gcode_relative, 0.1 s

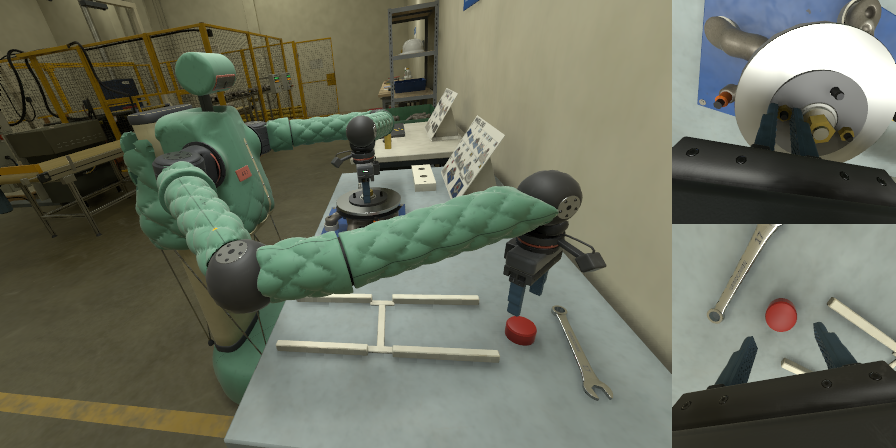R 939 -466 102, 0 0 -100, -67 -74 0, 72. L 590 -82 156, 0 1 -100, -20 98 1, 17. Base. Camera 729 -973 535, -24 86 -45, 97 21 -12

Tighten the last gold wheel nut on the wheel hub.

T2 G91 G1 X0.0 Y0.0 Z0.0 A0.1 B0.0 C-10.7 S13.7
